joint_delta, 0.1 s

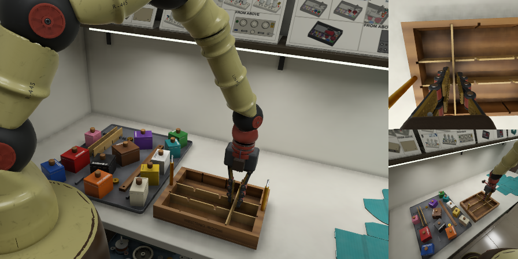R joints 13 27 36 85 1 32 142, 601 -126 934, 0 0 -100, -43 90 0, 15. Torso joints 344. Base. Camera -55 -549 1545, 65 61 -45, 71 -70 6

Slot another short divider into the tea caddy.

R490463486517499535476500 B500500500
